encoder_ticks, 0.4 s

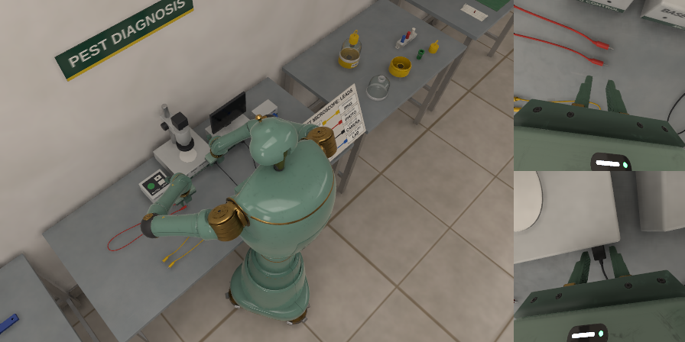R joints 67 4 -114 49 84 -54 77, 532 -72 43, 26 0 -97, 0 -100 0, 36. L joints 62 39 -97 94 79 -76 84, 425 195 95, 10 -1 -99, -2 -100 0, 26. Torso joints 478. Base. Camera -464 567 1854, 38 -36 -85, -68 -73 0
2806,2094,750,2604,2998,1431,2919,36,2756,2488,946,3116,2943,1186,3008,26,478,0,0,2048

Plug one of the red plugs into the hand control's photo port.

2887,2150,722,2774,2998,1382,3034,36,2753,2490,949,3068,2949,1258,2664,26,478,0,0,2048
